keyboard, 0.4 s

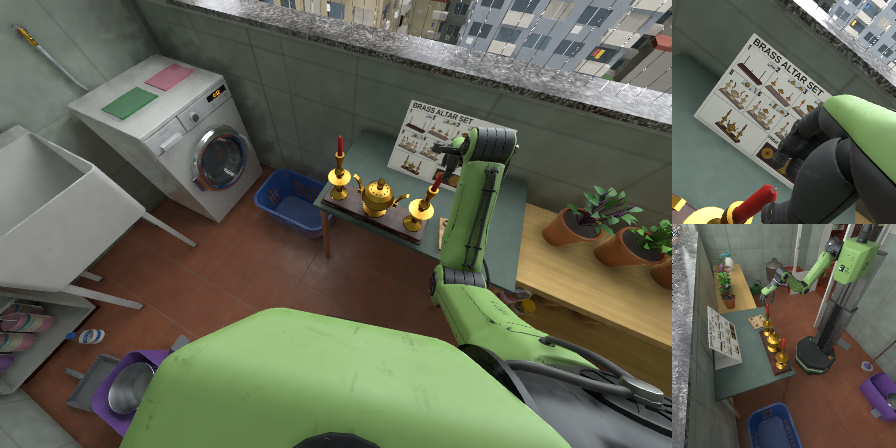R 316 492 443, 2 100 6, 37 -6 93, 32, tips 15 23 125, 24 70 126, 7 70 126, -10 40 66. Base. Camera 888, 0 88 48, 100 0 0

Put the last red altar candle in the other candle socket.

> a38 r33 s29 i5 q3 j1
